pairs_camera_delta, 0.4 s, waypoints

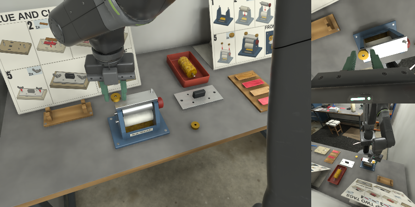R -109 -21 573, -3 69 73, 99 -7 10, 35. Base. Camera 535, 2 -69 -72

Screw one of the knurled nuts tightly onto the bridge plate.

position x=+0 y=+0 z=+0 rotation rx=-0.1 ry=+1.3 rz=+1.1 grip=-35 | base forward=+0 left=+0 turn_left=+0.0
